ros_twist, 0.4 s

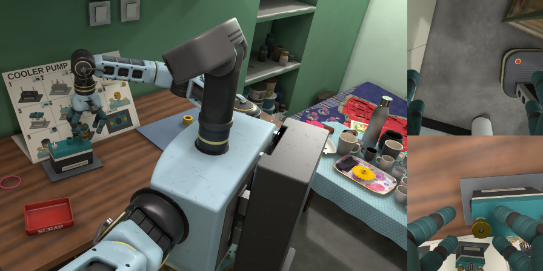R 546 -195 141, 0 -1 -100, 51 86 -1, 38, tips 18 -27 131, 19 27 131, -19 27 131, -19 -28 131. L 338 472 220, 0 0 -100, 0 -100 0, 112, tips 19 66 131, 19 -66 131, -19 -66 131, -19 66 131. Base. Camera -160 576 811, 32 -78 -55, -89 -44 11

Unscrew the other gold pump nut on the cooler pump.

right_twist: {linear: {x: 0.004, y: 0.007, z: -0.007}, angular: {x: 0.00, y: 0.00, z: 0.00}}
right_gripper: {position: 0.038}
right_thumb: {thumb_x: 0.000, thumb_y: 0.000, thumb_z: 0.000}
right_index: {index_x: 0.000, index_y: 0.000, index_z: 0.000}
right_middle: {middle_x: 0.000, middle_y: 0.000, middle_z: 0.000}
right_ring: {ring_x: 0.000, ring_y: 0.000, ring_z: 0.000}
left_twist: {linear: {x: 0.000, y: 0.000, z: 0.000}, angular: {x: 0.00, y: 0.00, z: 0.00}}
left_gripper: {position: 0.112}
left_thumb: {thumb_x: 0.000, thumb_y: 0.000, thumb_z: 0.000}
left_index: {index_x: 0.000, index_y: 0.000, index_z: 0.000}
left_middle: {middle_x: 0.000, middle_y: 0.000, middle_z: 0.000}
left_ring: {ring_x: 0.000, ring_y: 0.000, ring_z: 0.000}
cmd_vel: {linear: {x: 0.000, y: 0.000}, angular: {z: 0.000}}
